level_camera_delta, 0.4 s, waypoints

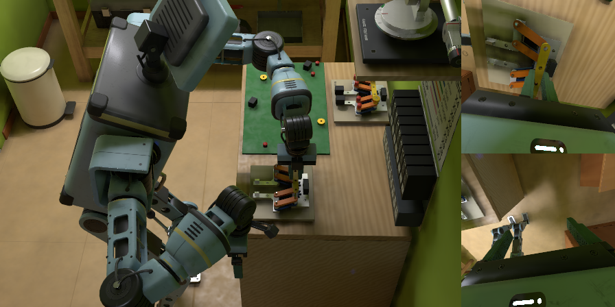R -45 1341 803, 0 100 0, -5 0 -100, 110. L 122 1461 1141, 0 100 0, 100 0 -4, 15. Base. Camera 1563, -4 76 64, 100 5 0

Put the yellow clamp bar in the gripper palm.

R500500500 L500509501500501500485 B500500500
